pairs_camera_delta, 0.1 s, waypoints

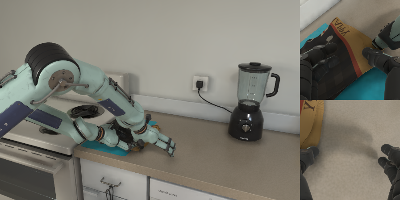R 27 212 1053, 35 58 73, 89 3 -46, 129, tips 0 -77 176, 15 75 178, -15 75 178. L -98 183 1117, 61 24 75, 53 58 -62, 50, tips 0 37 177, 15 -35 178, -15 -36 178. Camera 569, 1 -95 -32

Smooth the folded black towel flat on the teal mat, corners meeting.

R: position x=+4 y=-6 z=-1 rotation rx=-0.2 ry=-0.7 rz=-0.5 grip=+1 thumb thumb_x=+0 thumb_y=+1 thumb_z=+0 index index_x=+0 index_y=+0 index_z=+0 middle middle_x=+0 middle_y=+1 middle_z=+0 | L: position x=+0 y=+1 z=+0 rotation rx=+0.4 ry=+0.1 rz=+0.1 grip=+1 thumb thumb_x=+0 thumb_y=-1 thumb_z=+0 index index_x=+0 index_y=+0 index_z=+0 middle middle_x=+0 middle_y=+0 middle_z=+0
